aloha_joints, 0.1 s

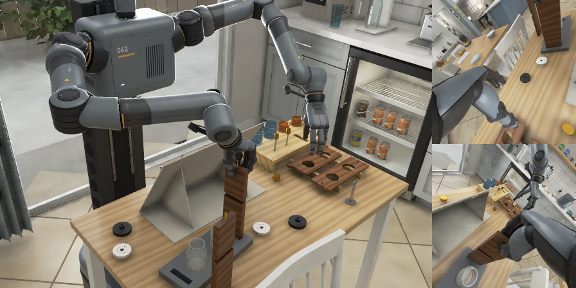R joints 71 43 -66 93 106 -62 -44, 548 27 256, 0 1 -100, -18 98 1, 10, tips 17 31 123, 24 57 125, 6 58 124, -13 57 121. L joints 80 98 -104 110 110 -24 -20, 541 384 211, 0 0 -100, -84 55 0, 84, tips 16 4 124, 28 -96 125, 6 -97 124, -13 -40 66. Torso joints 682. Base. Camera 1259 -703 937, -64 58 -51, 66 75 3
[1.389, 1.713, -1.809, 1.926, 1.921, -0.422, -0.342, 0.87, 0.016, 0.004, 0.124, 0.028, -0.096, 0.125, 0.006, -0.097, 0.124, -0.013, -0.040, 0.066, 1.238, 0.750, -1.143, 1.628, 1.856, -1.083, -0.764, 0.10, 0.017, 0.031, 0.123, 0.024, 0.057, 0.125, 0.006, 0.058, 0.124, -0.013, 0.057, 0.121, 0.682, 0.000, 0.000, 0.000]

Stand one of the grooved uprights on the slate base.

[1.389, 1.713, -1.809, 1.926, 1.921, -0.422, -0.342, 0.87, 0.016, 0.004, 0.124, 0.028, -0.096, 0.125, 0.006, -0.096, 0.124, -0.013, -0.040, 0.066, 1.233, 0.749, -1.146, 1.628, 1.852, -1.079, -0.766, 0.00, 0.021, 0.060, 0.111, 0.022, 0.037, 0.115, 0.006, 0.050, 0.120, -0.014, 0.053, 0.119, 0.682, 0.000, 0.000, 0.000]
